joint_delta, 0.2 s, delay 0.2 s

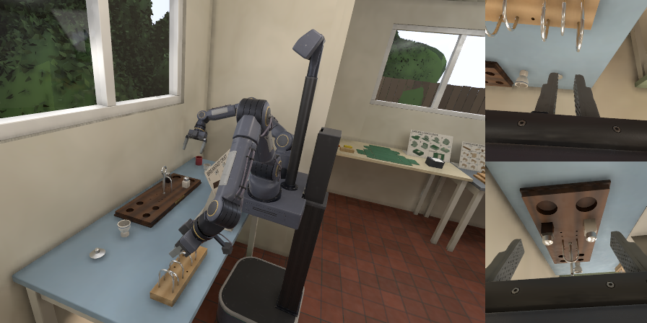R joints 14 59 28 62 -10 65 -88, 608 -93 184, -5 57 -82, -100 -8 0, 107. L joints 88 23 -7 92 53 58 -124, 176 662 180, 62 4 -78, -7 100 0, 19. Torso joints 598. Base. Camera -175 1153 721, 31 -87 -37, -92 -38 11

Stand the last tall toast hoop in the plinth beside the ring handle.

R500500500499500500500500 L530581510449519493459500 B500500500
